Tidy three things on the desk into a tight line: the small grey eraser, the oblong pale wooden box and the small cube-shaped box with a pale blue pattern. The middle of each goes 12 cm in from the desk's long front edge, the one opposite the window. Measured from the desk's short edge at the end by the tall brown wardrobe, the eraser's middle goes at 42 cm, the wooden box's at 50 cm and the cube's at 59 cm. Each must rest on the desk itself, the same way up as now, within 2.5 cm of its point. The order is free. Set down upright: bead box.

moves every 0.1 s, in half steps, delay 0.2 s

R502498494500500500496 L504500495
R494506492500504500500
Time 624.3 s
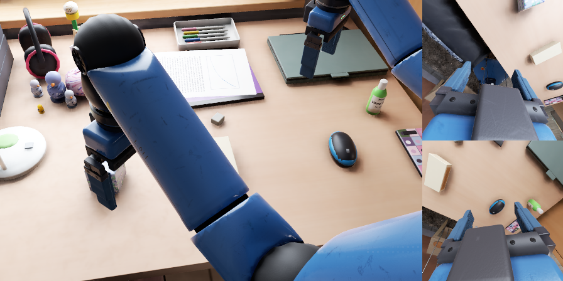C547 R557636430499600500557500582094e596603358 L473628343500600500557500582094e521597278

R480514485500508500500 L497502495
R462526475501516498500
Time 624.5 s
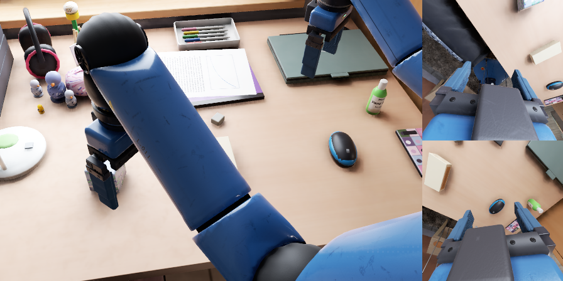C547 R558636430499600500557501582094e596603358 L473628343500600500557501582094e521597278

R445536463503524499500
R431544455502530501500
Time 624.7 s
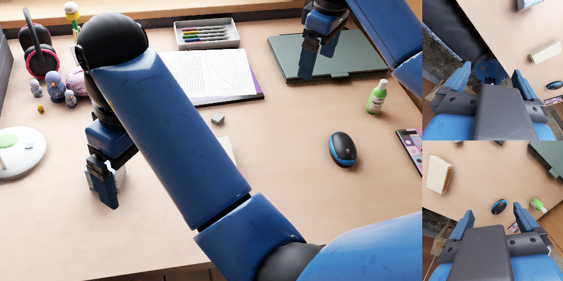C547 R555638428500600500561501579090e596603357 L473628343500600500557501582094e521597278

R425548451500532500500 L499502496
R423550450500534500500
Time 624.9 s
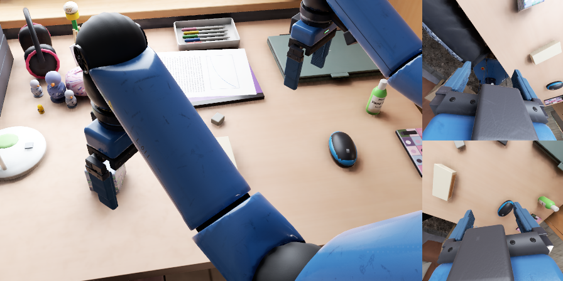C547 R546643423500600501571500570090e594604354 L473628343500600500557501582094e521597278

R423550450499534502500
R423550450499534502500
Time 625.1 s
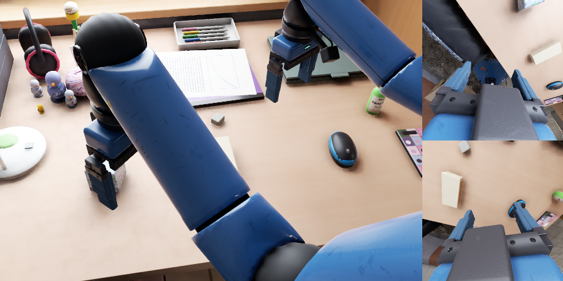C547 R538649418501600501580499561090e592603354 L473628343500600500557501582094e521597278

R422550450499534502500
R423550450500534500500
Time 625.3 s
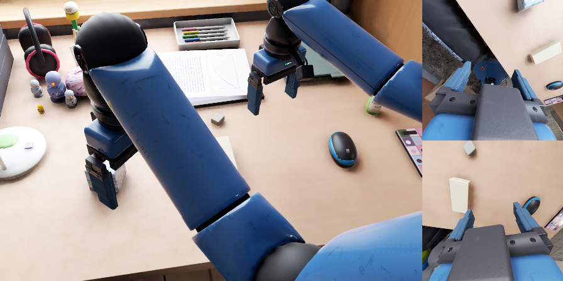C547 R532653414500600500585500553090e591603353 L473628343500600500557501582094e521597278

R423552450500534500500
R431552455499530502500
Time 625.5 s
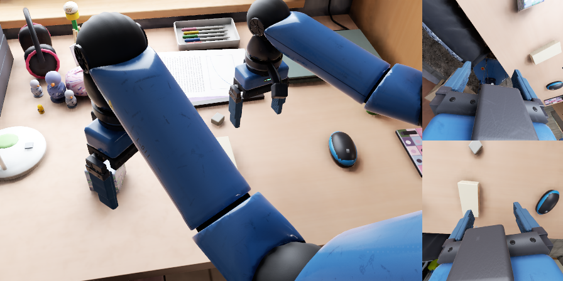C547 R523659409501600500591500541090e587602353 L473628343500600500557501582094e521597278

R443552463501526503500
R462548473501518503500
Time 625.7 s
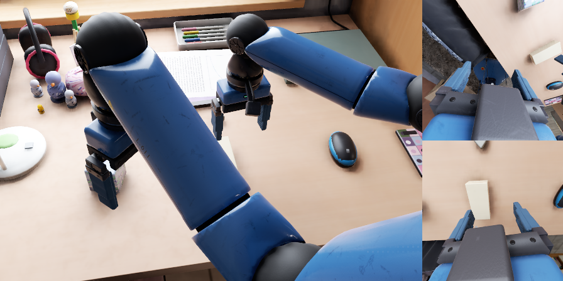C547 R515665404501600500596499529090e583601353 L473628343500600500557501582094e521597278

R483538486499508502500
R496524494
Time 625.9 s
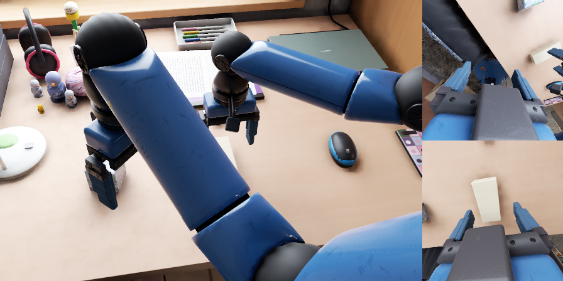C547 R510671400501600501598499520090e578600354 L473628343500600500557501582094e521597278

hold
hold
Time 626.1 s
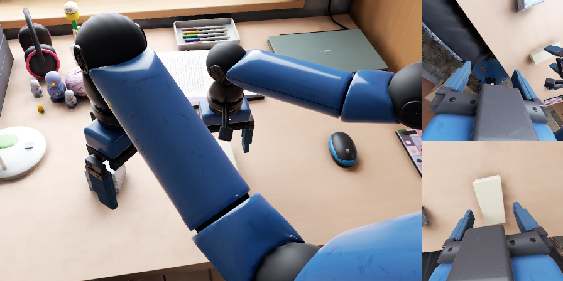C547 R508674400500600500598500518090e576599354 L473628343500600500557501582094e521597278

hold
hold
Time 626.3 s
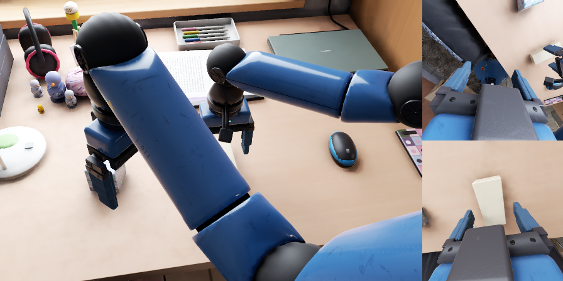C547 R508675400500600500598500518090e576598354 L473628343500600500557501582094e521597278

hold
R500500494
R501500492
hold
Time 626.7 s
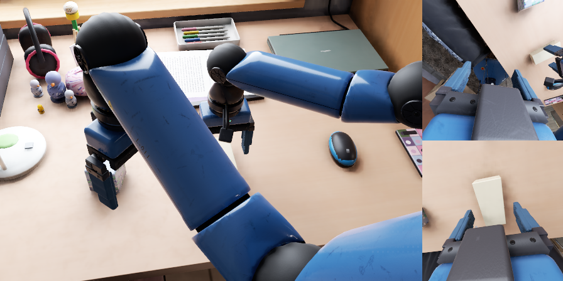C547 R508675400500600500598500518090e576599354 L473628343500600500557501582094e521597278

hold
R499502496
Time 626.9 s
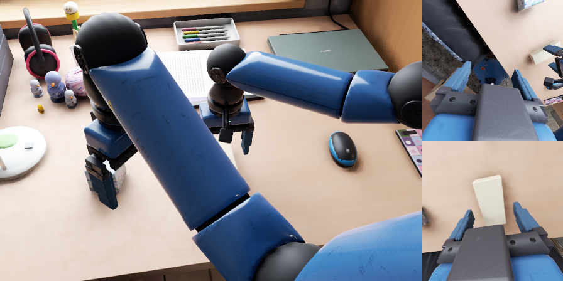C547 R508675399500600500598500518090e576599354 L473628343500600500557501582094e521597278

R499514497
R498526499
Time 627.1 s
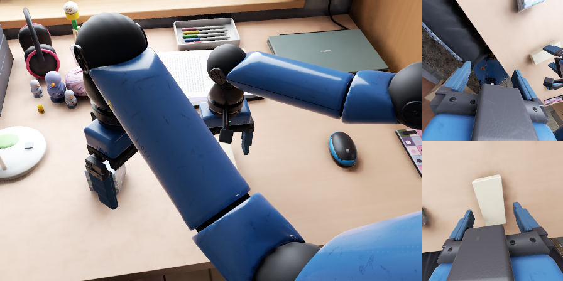C547 R508675399500600500598500518090e576599354 L473628343500600500557501582094e521597278

R499538497
R499542496
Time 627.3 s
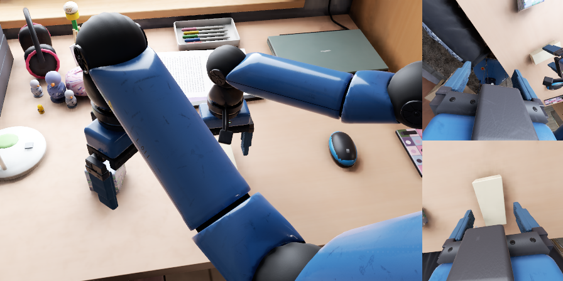C547 R508676399500600500598500519090e576598355 L473628343500600500557501582094e521597278

R502534494
R501520496500500500460
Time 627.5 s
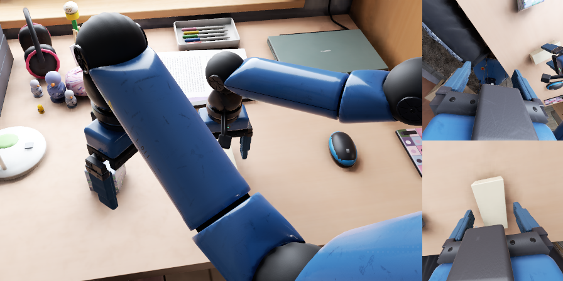C547 R508680400500600500598500518090e574597355 L473628343500600500557501582094e521597278

R502510494500500500460
R502504494500500500460
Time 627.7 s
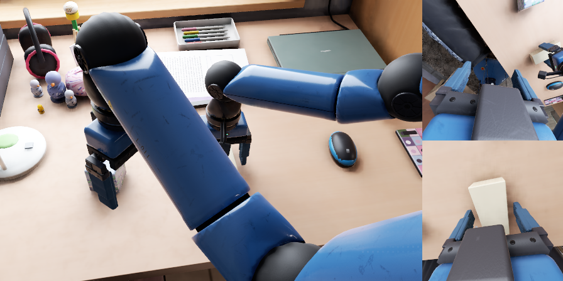C547 R508685400500600500598500518090e573597356 L473628343500600500557501582094e521597278

hold
R501498496502500501460
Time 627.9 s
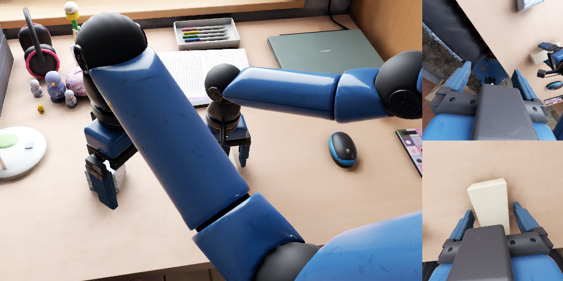C547 R508686400500600500598500518090e572596357 L473628343500600500557501582094e521597278

R501498496502500501460
R501498496501500498490
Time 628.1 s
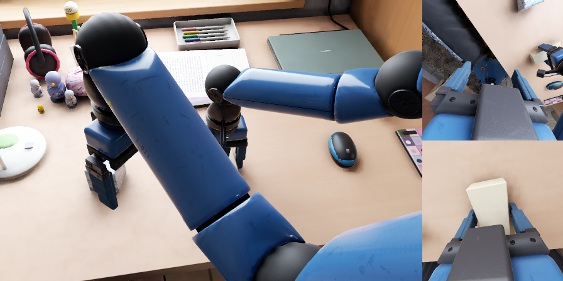C547 R508686400500600500598500518068e572596357 L473628343500600500557501582094e521597278

R501500496500500500490
R501498496500500500490
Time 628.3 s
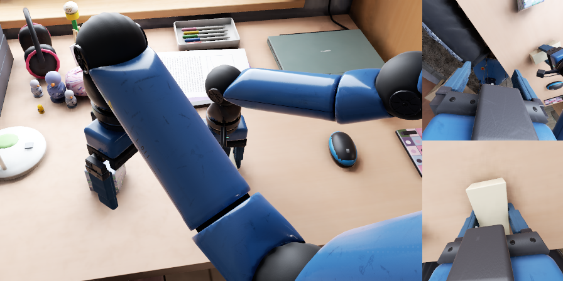C547 R508686400500600500598500518064e572596357 L473628343500600500557501582094e521597278

hold
hold
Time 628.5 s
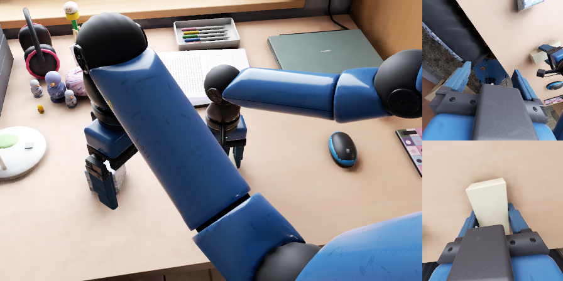C547 R508686400500600500598500518064e572596357 L473628343500600500557501582094e521597278

R502488494
R501474496
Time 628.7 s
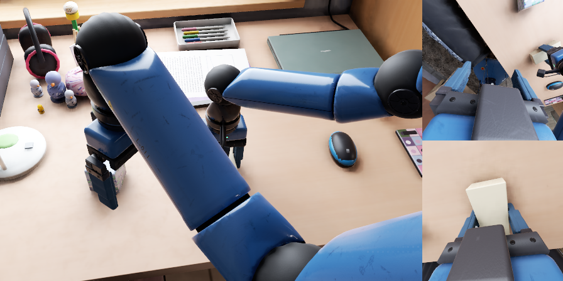C547 R508686400500600500598500518064e571596357 L473628343500600500557501582094e521597278

R501458496
R501446496502500501500
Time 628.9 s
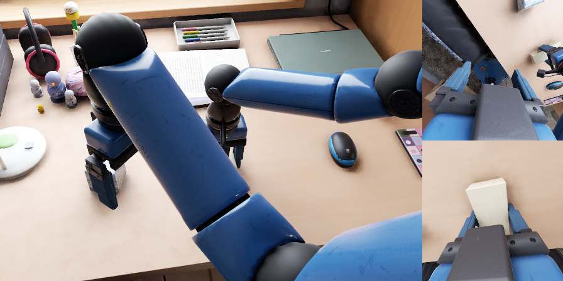C547 R508686400500600500598500518064e572596357 L473628343500600500557501582094e521597278

R501452496
R502468494
